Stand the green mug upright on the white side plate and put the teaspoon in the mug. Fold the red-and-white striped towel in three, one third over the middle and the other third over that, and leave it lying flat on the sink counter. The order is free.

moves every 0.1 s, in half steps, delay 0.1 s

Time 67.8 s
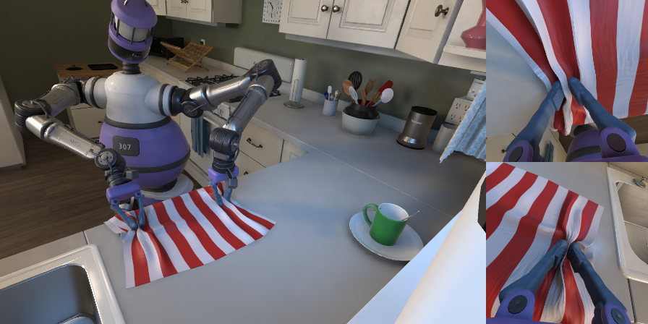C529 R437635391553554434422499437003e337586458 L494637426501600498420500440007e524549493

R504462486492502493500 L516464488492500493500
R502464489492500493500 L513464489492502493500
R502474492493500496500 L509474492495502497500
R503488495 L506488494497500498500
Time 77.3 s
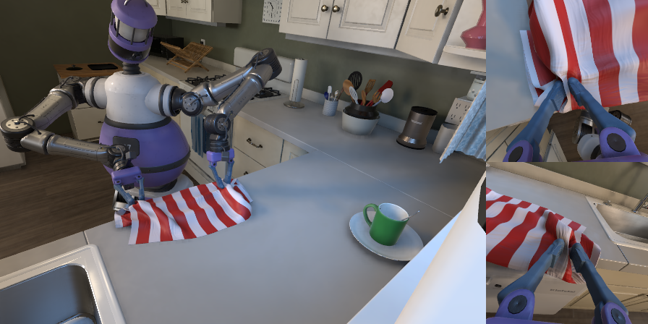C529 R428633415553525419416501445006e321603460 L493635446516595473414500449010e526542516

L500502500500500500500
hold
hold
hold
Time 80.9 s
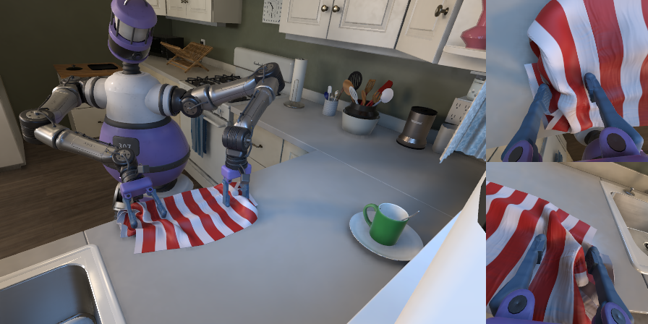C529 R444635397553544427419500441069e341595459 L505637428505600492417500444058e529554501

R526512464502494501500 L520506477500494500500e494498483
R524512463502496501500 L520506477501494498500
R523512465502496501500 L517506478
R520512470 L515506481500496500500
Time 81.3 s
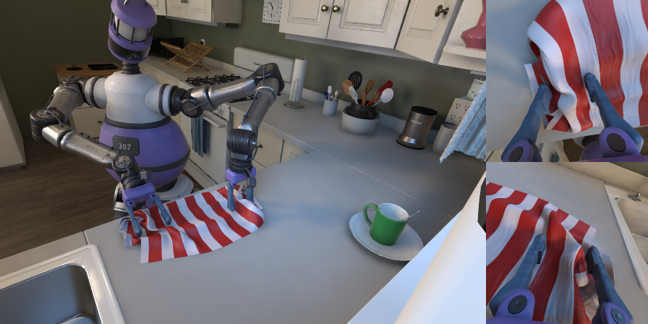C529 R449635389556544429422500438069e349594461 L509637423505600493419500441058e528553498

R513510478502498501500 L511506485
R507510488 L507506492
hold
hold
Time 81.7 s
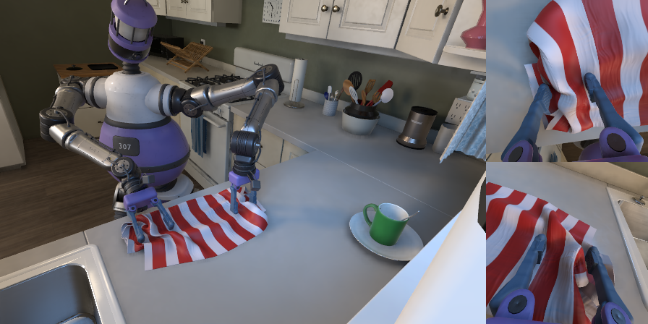C529 R451635386557544431423500437069e352594462 L510637421505600493420500440058e528554497

R502500497 L501494498
R502490497500500500490 L501484498500500500490
R501486498500500500490 L501484498500500500490
R498486499500500500490 L500490500500500500473
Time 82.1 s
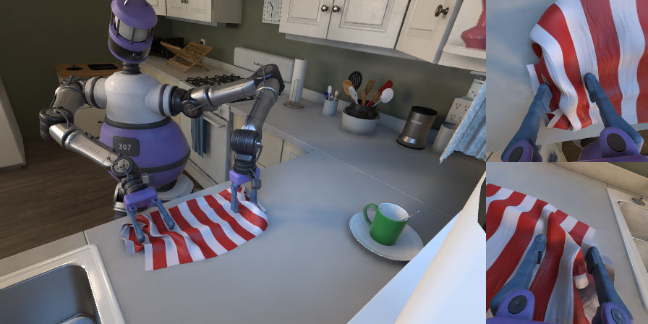C529 R452634386557544431422500437061e352592462 L511635421505600493420500440054e528553498

R497494498500500500478
R495500497500500500462 L500500500500500500490
R495500497 L502500501500500500490
R495500497500500500490 L502500501500500500490
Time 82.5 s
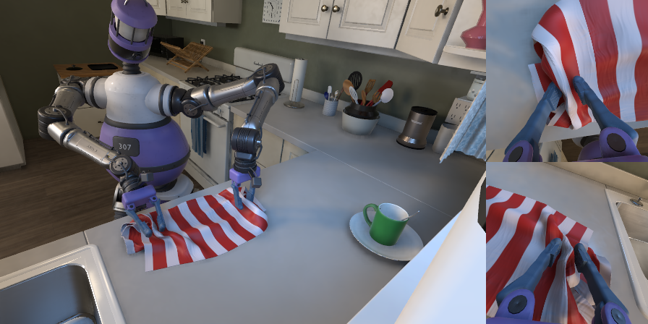C529 R451633385557544431423500437020e351592462 L511634421505600493420500440021e528553498

R498502496500500500490 L502502501500500500490
R497502494500500500495 L500504500500500500494
R497502494500500500495 L500504500500500500494
R497502494500500500495 L502504501
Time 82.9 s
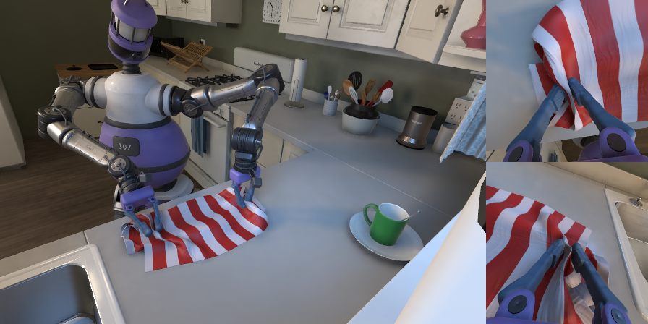C529 R450633384557544431423500437003e351592462 L511635421505600493420499440005e528553498

hold
hold
L502502501501500498490
hold
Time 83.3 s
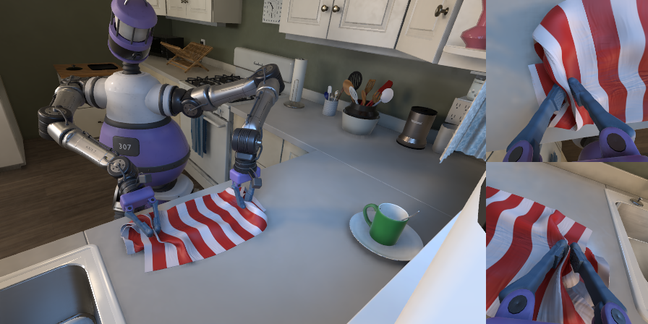C529 R450633384557544431423500436003e351592462 L511635421505600492420499440004e528553498

hold
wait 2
R494494499 L502494504
R491486499 L500486507
R486476501 L499478513
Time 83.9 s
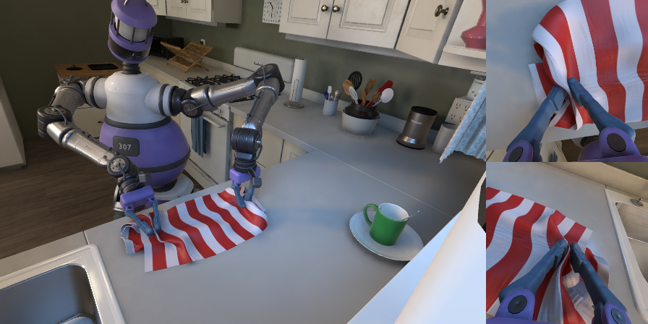C529 R450632384557544431423501436003e350591461 L510634421505600492420499440004e528553499

R481470505 L497472517
R475472511 L495472520
R473478514 L493478524
R475482511 L493486519
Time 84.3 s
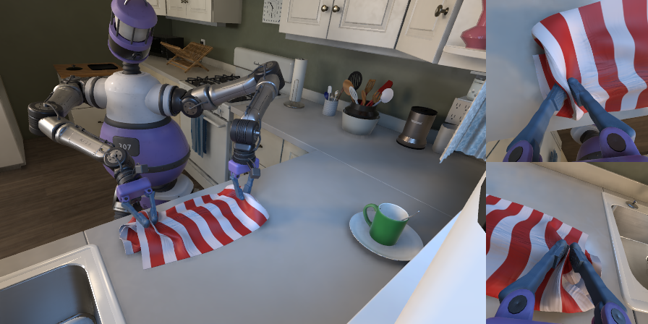C529 R447626388558544431423501436004e344587460 L509628425505600492420499440004e528551503

R479488504 L498492515
L502496508
R490498494
hold
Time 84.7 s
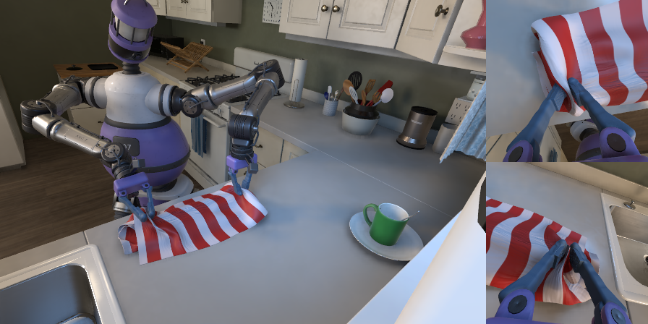C529 R445625390558544431423501436004e341586459 L508627427505600492420499440004e528550504

hold
R488500497 L502500508
R482500503 L497500512
R477500512 L492502518
R474500517 L488504525
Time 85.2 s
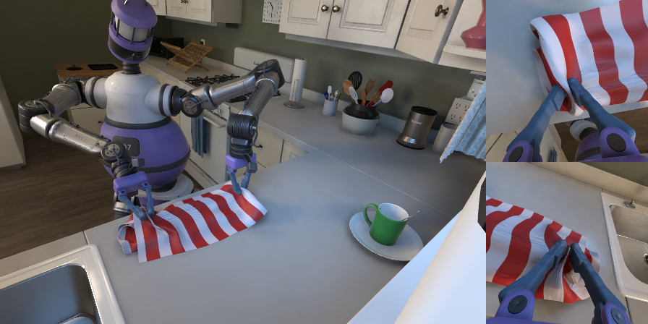C529 R444625392558544431423501436004e338586459 L506627428505600492420499440004e529550506

R476508518 L487508527
R478516515 L489514523
R482522508 L492524518
R485526503 L496526511
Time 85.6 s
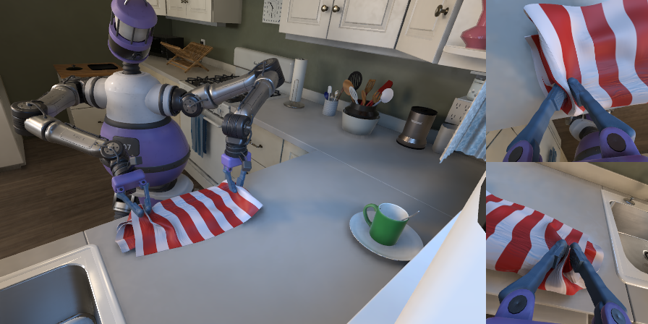C529 R441629397558544431423501436004e334588458 L503631433505600492420499440004e529550508

R488522500 L498522508
R492516498 L501516505e498498496
L502510504e498496496
Le498498499
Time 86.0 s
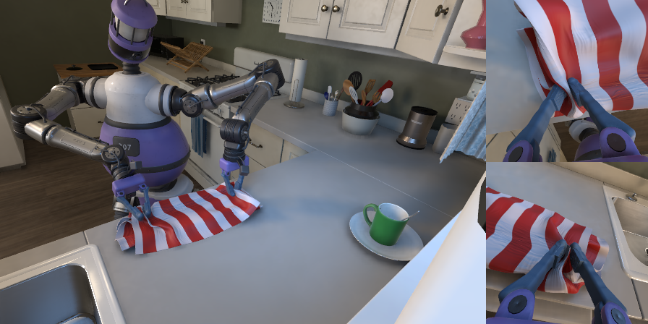C529 R440632397558544431423501436004e333591458 L502634434505600492420499440004e529550507

hold
hold
R495510497 L503512502
R497522498499502502505 L502522501501500498510
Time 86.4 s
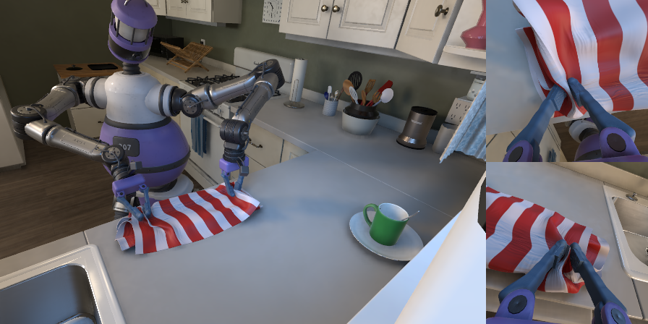C529 R440632397558544431423501436004e333591458 L502635434505600492420499440004e529551506

R498526496 L502524501503500499506
R495522497499502502517 L502520501501500498513
R494514499 L503510502
R492512498502500501515 L509508505500500500518
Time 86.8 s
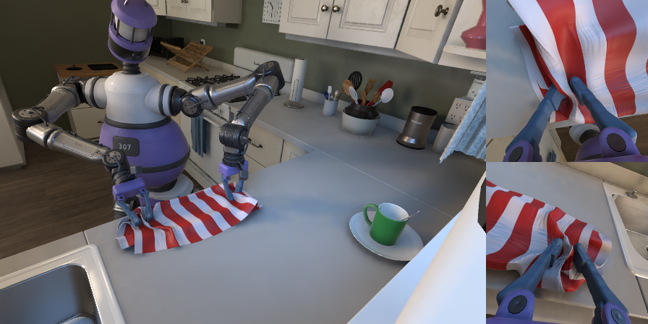C529 R439635397557543430422500437024e333594458 L502637434505600492420500440015e529552505

R490512494 L512506507
R491512495502500501513 L511506509502500501523
R488512493 L511508509
R490512494501498503511 L512508507503500499512
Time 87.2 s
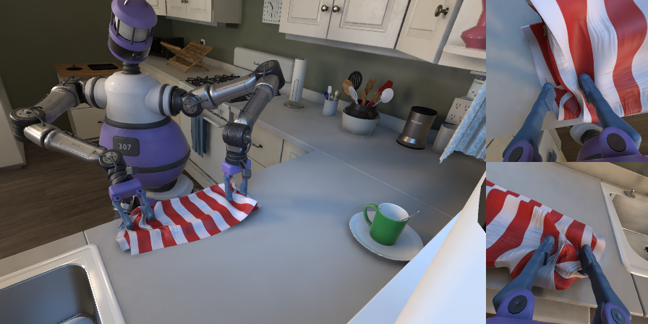C529 R437635395557543430422501437048e331594458 L505637436504600492420499440048e530552508

R489512487 L515508506
R494512487501500503508 L517508503501500498507
R495512481 L522508499
R501512478501500503500 L522506494
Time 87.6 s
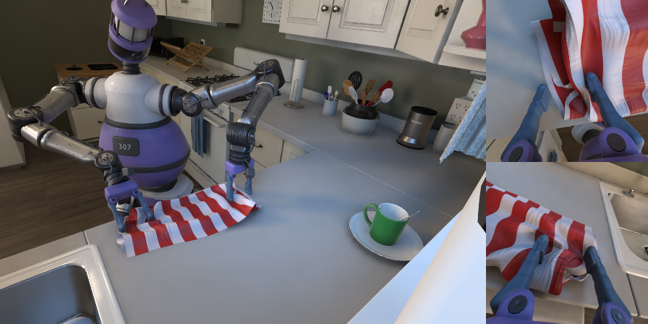C529 R435635393557543430422501437062e331593458 L508637436505600492420499440062e530551510

R504512477 L519508490
R506512478 L518508489
R504512481 L515508490
R504510486 L512506491
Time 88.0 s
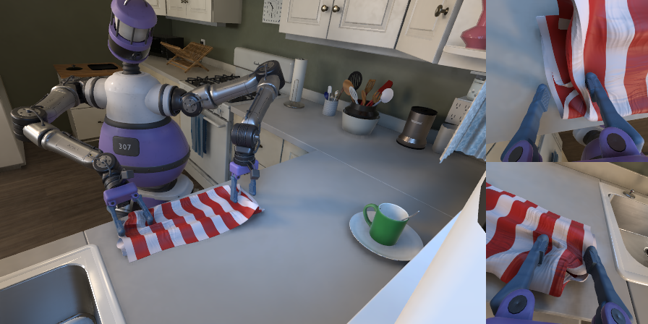C529 R437635390558544431423501436062e333593458 L511637434504600492420499440062e530553509

R502498489 L507494495
R501484491 L504480498
R501460494 L502460497501500498503
R504440498 L502442497e491476508
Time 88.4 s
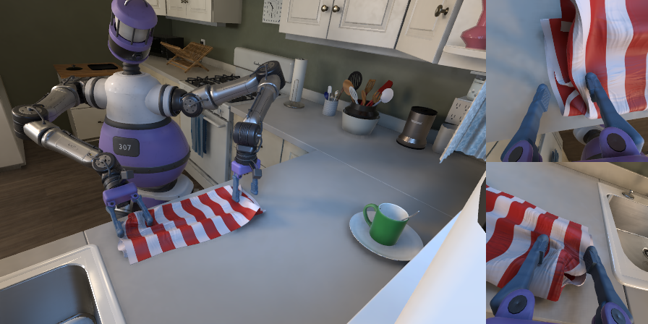C529 R437631388557544431422500437062e334589458 L512633433505600493420500440063e530551510

R507438495 L507438492e491476508
R509446489 L510446487e492484502
R510462487 L510462487
R509478489 L508478491
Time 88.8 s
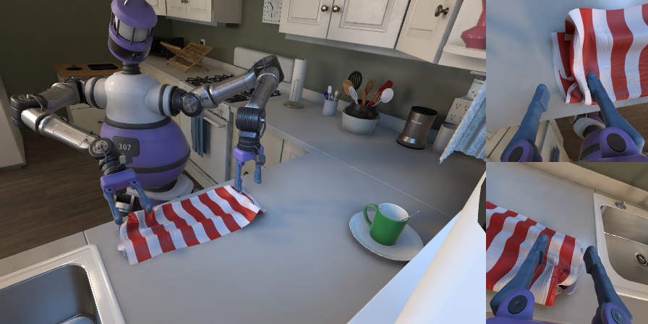C529 R439619386557544431422500437062e336580459 L514620431505600493420500440065e528547511

R506490494
L501500498
hold
hold
L497506485500500500494
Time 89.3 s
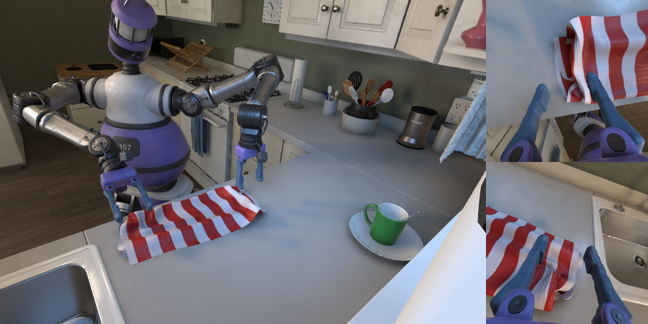C529 R439618385557544431422500437062e337579459 L514620430505600493420500440065e528547511

L494516466500500500487
L492530454
L491540451
L493544468
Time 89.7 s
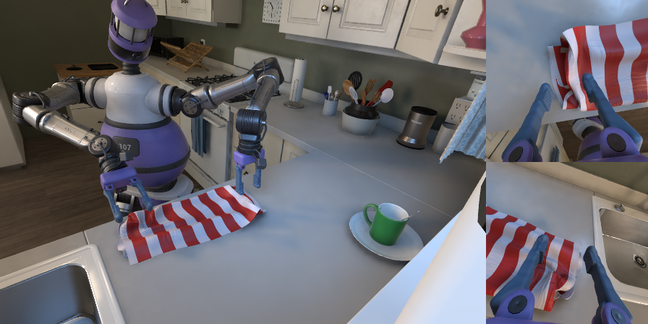C529 R439618385557544431422500437062e337579459 L512624423505600494420500440052e527550501

L497544489
L501534498
L500524500
L500512500
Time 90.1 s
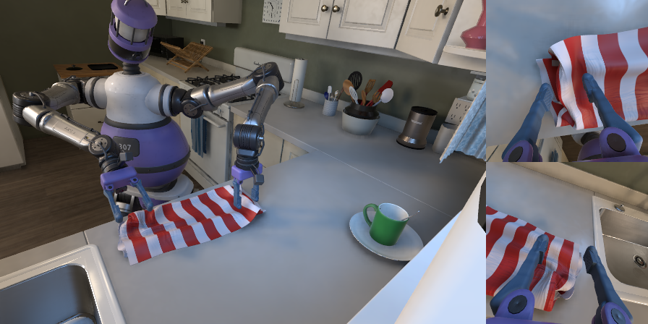C529 R439618385557544430422500437062e337579459 L512633420505600493420500440052e527552498

hold
hold
L500500500500500500486
hold
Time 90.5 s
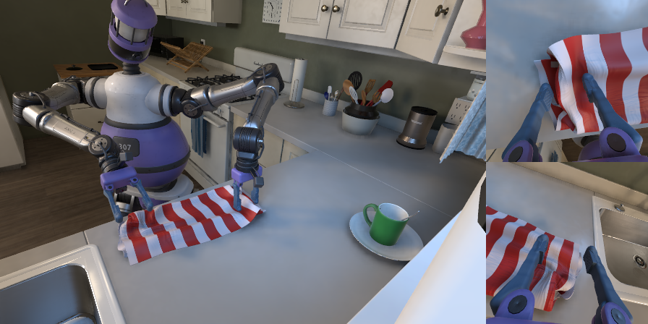C529 R439618385557544431422500437062e337579459 L512634420505600493420500440052e527553498

hold
hold
L500500500500500500483
hold
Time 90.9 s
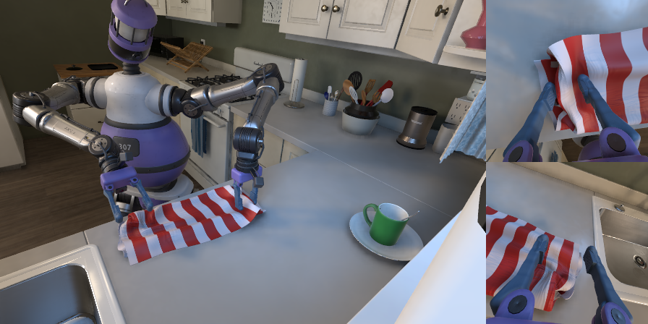C529 R439618385557544431422500437062e337579459 L512634420505600493420500440024e527553498

hold
hold
L500500500500500500490
L500502500500500500490
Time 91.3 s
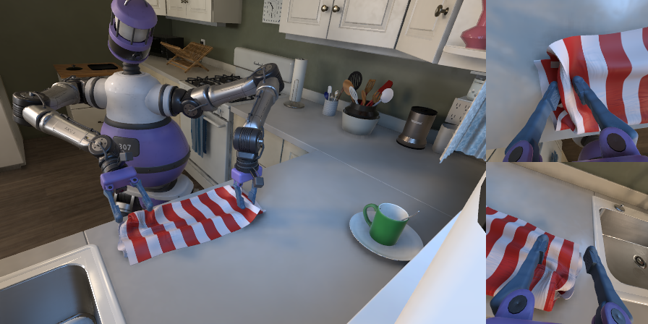C529 R439618385557544431422500437062e337579459 L512634420505600493420500440011e527553498

L500502500500500500495
L500504500500500500494
L500504500500500500494
hold
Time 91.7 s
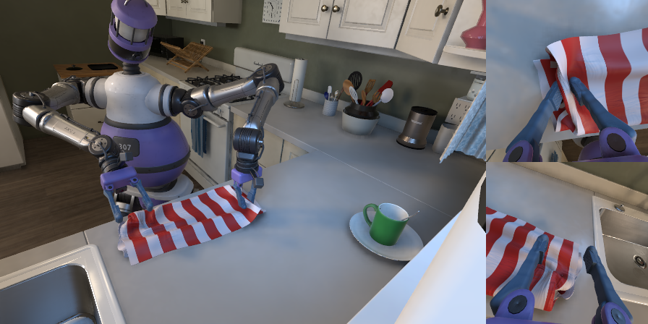C529 R439618385557544431422500437062e337579459 L512634420505600493420500440011e527553497

hold
hold
hold
hold
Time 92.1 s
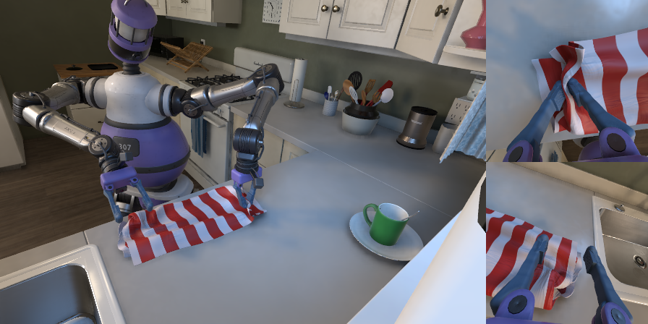C529 R439618385557544431422500437062e337579459 L512634420505600493420500440003e527553497

L496496502502500497500
L494488506505500491500e482474487
L490480510511500485500
L486474513515500481500
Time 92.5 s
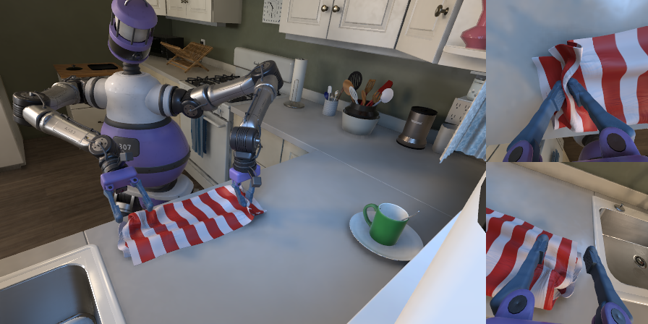C529 R439618385557544431422500437062e337579459 L511632421511599497420508440003e524548495

L488476509517500478500
L493480505519500476500
L495482501520500474500
L494484499519500476500e457482454
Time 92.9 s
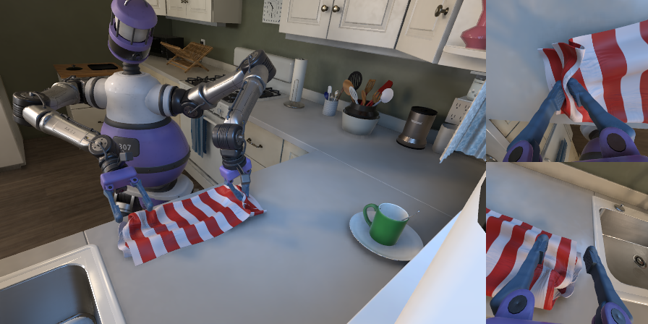C529 R439618385557544430422500437062e337579459 L509627423529595511424530443003e514540485

L494488499514500480500e475496467
L497492501510500487500e487502479
hold
hold
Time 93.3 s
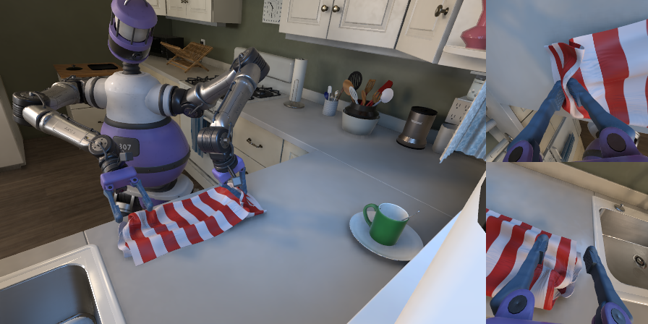C529 R439618385557544430422500437062e337579459 L508625423539590518427542446003e510539480

L500500500500500500500
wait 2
L495504497
L491512492
L486518488e500516484
R500500500 L482524483498500503500e510528483
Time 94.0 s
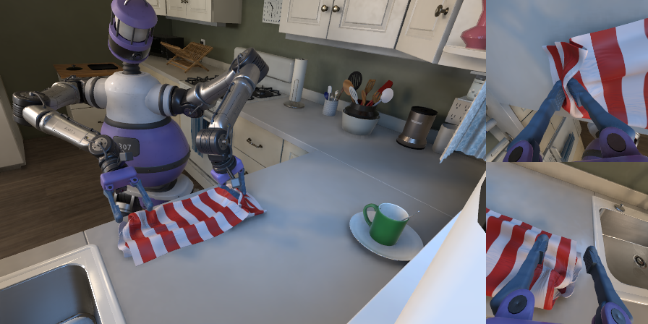C529 R439618385557544431422500437062e337579459 L506627421539590518427542446003e509541478

L480528479492500509500e516528493
L480526479486500517500e520522505
L481524482481500524500
L486522485479500527500
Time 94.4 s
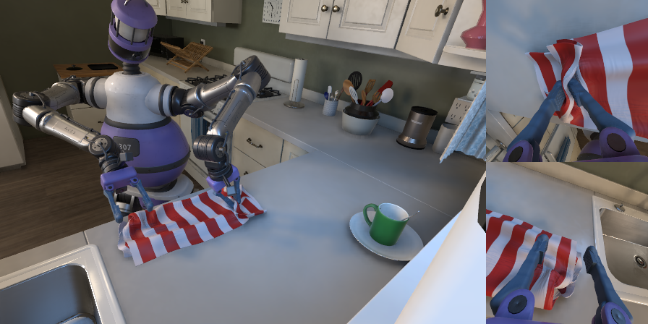C529 R439618385557544431422500437062e337579459 L502633417530595512424531443003e514546478

L493518492479500527500
L498514496479500527500
L499510497483500522500
L498508499489500515500
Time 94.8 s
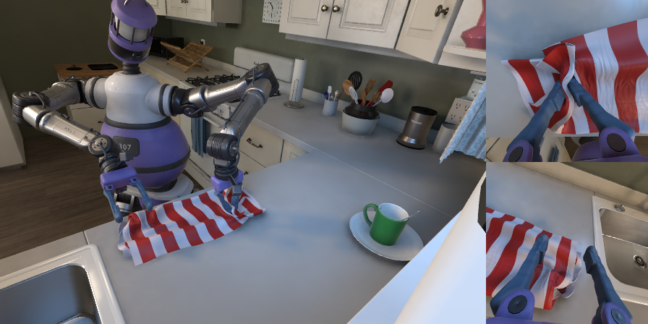C529 R439618385557544431422500437062e337579459 L500636415510599497420506440003e524554488

L498506499495500509500
hold
hold
L503502502501500498506
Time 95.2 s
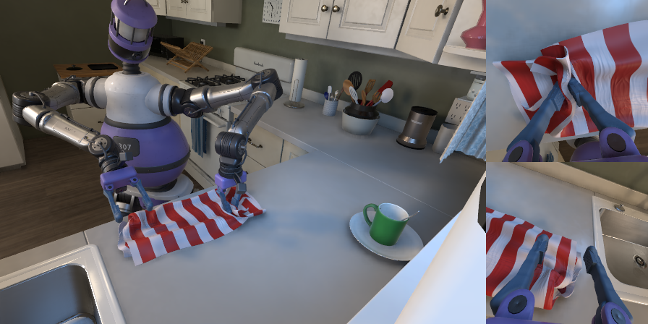C529 R439618385557544431423500437062e337579459 L500636415505600493420499440003e526556490

L503500502501500498522
L507496504
L509488505500500500527
L509462505500502500500
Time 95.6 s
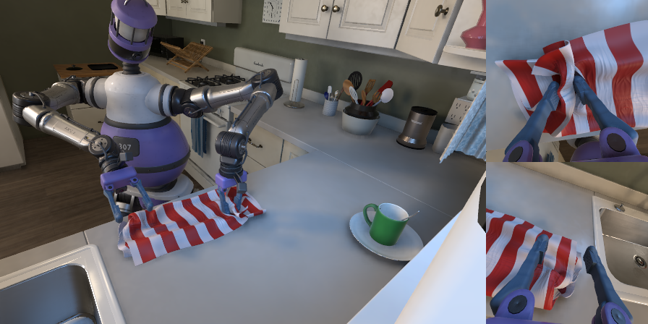C529 R439618385557544431422500437062e337579459 L501635416505600493420500440030e527556491

L507442504500504500504
L507448500503516499500
L508468498503528499500
L506484497503534499500
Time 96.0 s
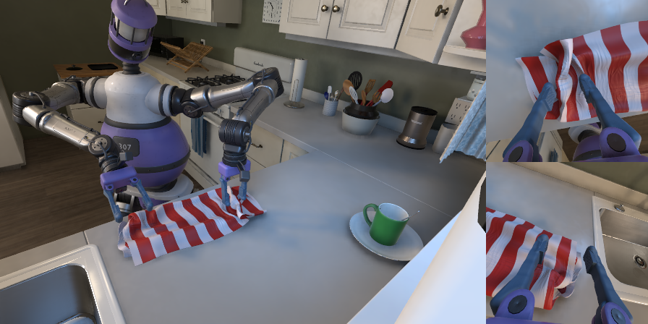C529 R439618385557544431422500437062e337579459 L503625416505600493415500447042e527555494

L505494499503536499503
L505496499503536499500
L506496497503534499500
L506496497503534499500
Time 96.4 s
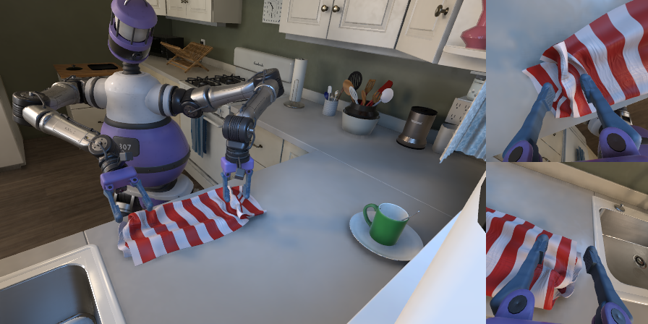C529 R439618385557544431422500437062e337579459 L504623416503600494403501475045e528556494

L504496498502536501504
L504496498502536501500
L505496499503536499500
L505496499503536499500
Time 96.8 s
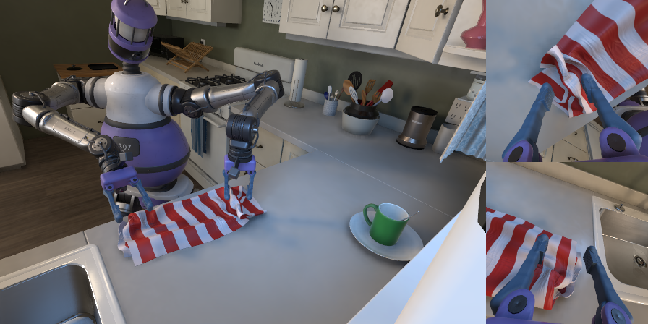C529 R439618385557544431422500437062e337579459 L505623415501600495400501499049e528557494

L505496499501534498503
L506496497501534498500
L506494497503536499500
L505494499503536499500
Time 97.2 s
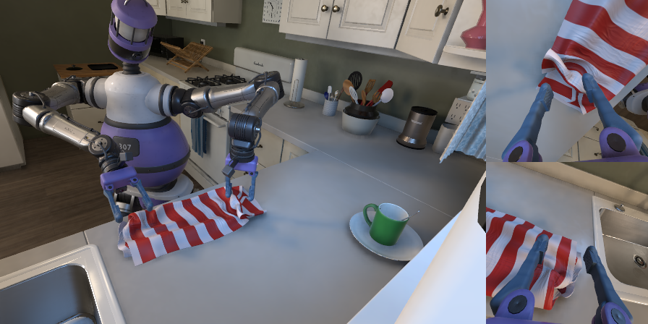C529 R439618385557544431422500437062e337579459 L507622415501600496403502526052e528558493

L505496499502534501504
L505496499502534501500
L505496499503536499500
L505496499503536499500
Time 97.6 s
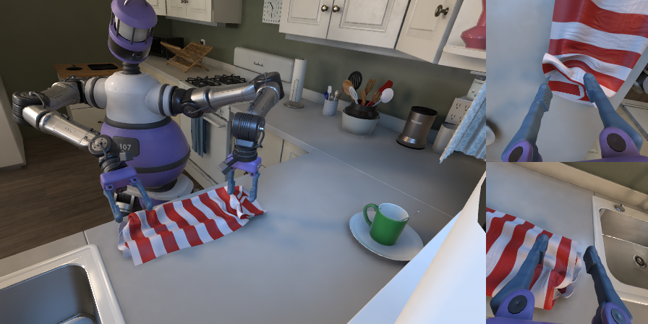C529 R439618385557544431422500437062e337579459 L508621414500600498414501551056e528558493

L505496496503534499503
L505496496503534499500
L505496499500534500500
L505496499500528500500
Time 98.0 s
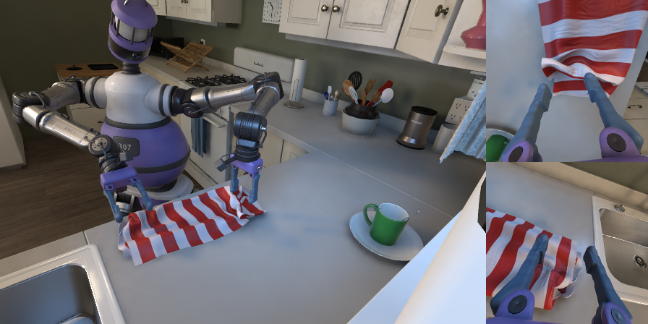C529 R439618385557544431422500437062e337579459 L509620414500600499433500574059e528558492

L503496499500520500500
L501498498
L500500500500502500500
hold
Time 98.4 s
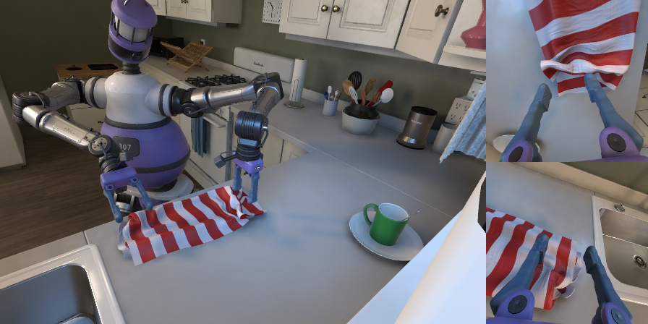C529 R439618385557544431422500437062e337579459 L510619414500600500440500580059e528558492

hold
R498506492502500501500 L500504496500500500493
R494514483503500502492 L502508492500500500475
R491524472503500502500 L505514487
R491532464505500503489 L506520482500500500465
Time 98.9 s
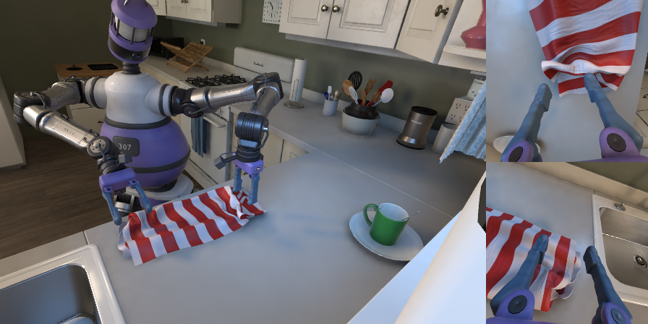C529 R438620383556546431422500437062e339580459 L510620412500600500440500580040e527558490

R491532467 L505526480
R492530474502500504500 L506532482500500500493
R498538483 L503542488
R502544489 L501550494
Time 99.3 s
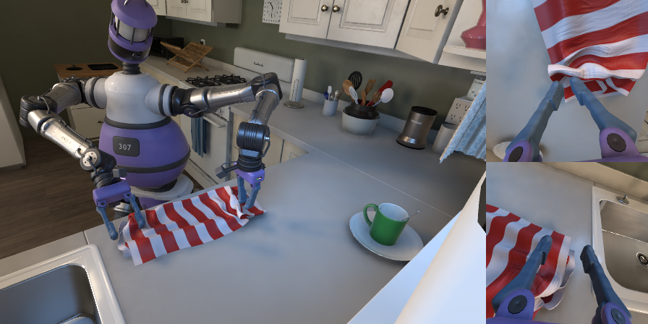C529 R437627376555549433423500437051e343584459 L511627409500600500440500580013e525559486

R503542495 L502548497
R501532498 L502540501
R500520500 L501530503
R500512500500500500494 L502520501
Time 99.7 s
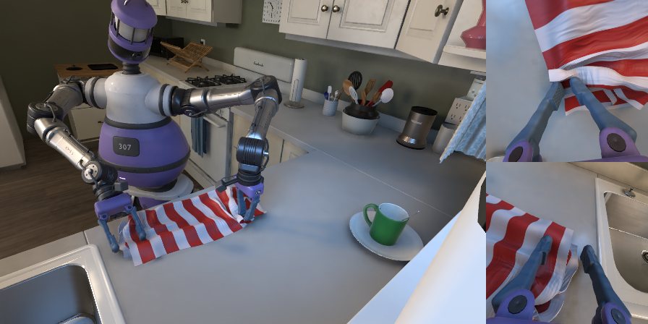C529 R437635375555549433423500437051e345589460 L511636408500600500440500580013e525561484

R500510500 L503510502
R502510501502500501481 L507506504
R505510503 L516506509
R505508503499502502490 L524506514
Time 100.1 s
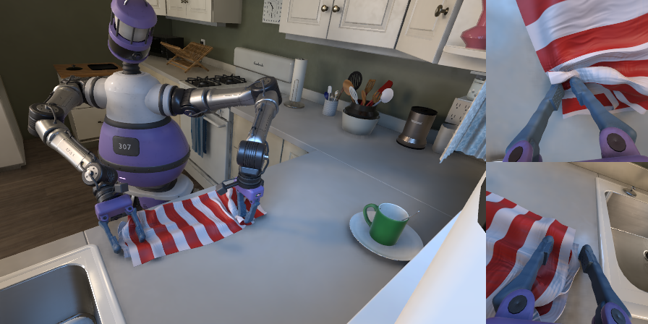C529 R438636376556549433423501436032e346589460 L513638409500600500440500580013e526562486

R509508505499502502490 L531504518
R507508504501500503490 L534504522
R509508505501500503490 L535504523
R510510503501500503492 L534504522
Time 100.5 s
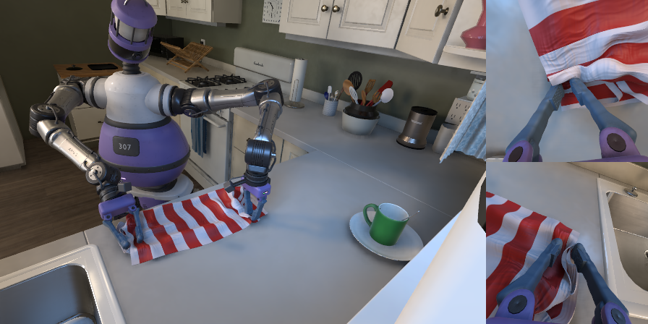C529 R439636377556549433423501437013e347590460 L518638413499600499440500580013e530566491

R511510504501500503494 L534504522
R510510503 L532506521
R510510503 L529506517
R507510504 L524502514
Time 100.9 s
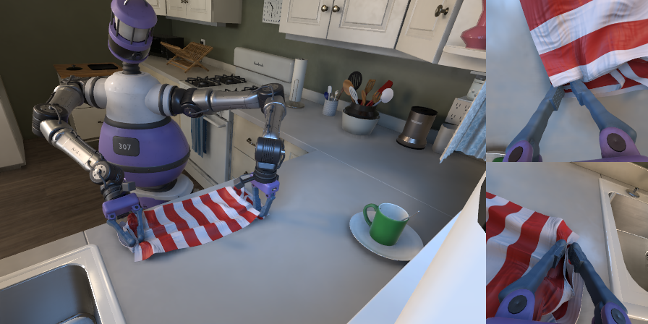C529 R441636377555549432422500437005e348590461 L525638417499600499440500580013e533571497

R505510503 L516484509
L503464502501500498520
L494458499
L487464499501500498538
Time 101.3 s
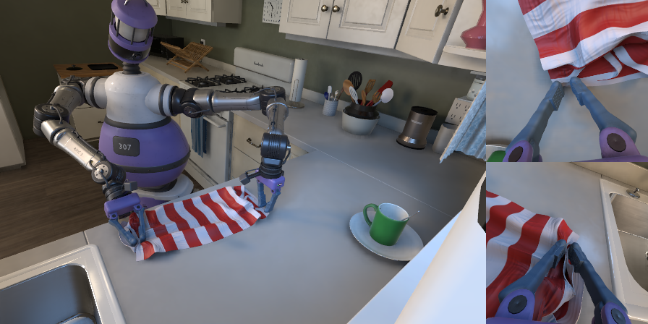C529 R442636378555549432422500437005e349590461 L527633419500600500440500580021e534571499

L486472501
L485476503502500501508
L487484502
L491490499
